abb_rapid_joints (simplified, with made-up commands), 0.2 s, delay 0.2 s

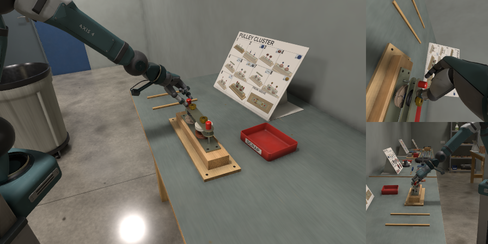R joints 46 17 117 -6 -54, 448 -432 128, -6 -64 -77, 99 -10 0, 24, tips 15 20 124, 15 74 125, 6 44 75. Torso joints 580. Base. Camera -321 -594 505, 84 20 -51, 19 -98 -7
MoveAbsJ [46.2,16.9,117.0,-6.2,-54.4], v10, fine, tool0;
g_MoveTo 24.3;
Set_thumb [15.2,19.6,124.4];
Set_index [15.0,74.1,125.4];
Set_middle [6.2,43.6,74.5];
Set_torso [579.9];
Set_base [0.0,0.0,0.0];

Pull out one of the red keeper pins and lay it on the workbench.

g_MoveTo 16.0;
Set_thumb [15.2,25.6,124.4];
Set_index [15.0,69.1,125.3];
Set_middle [6.1,43.6,74.6];
Set_base [0.1,0.0,0.0];
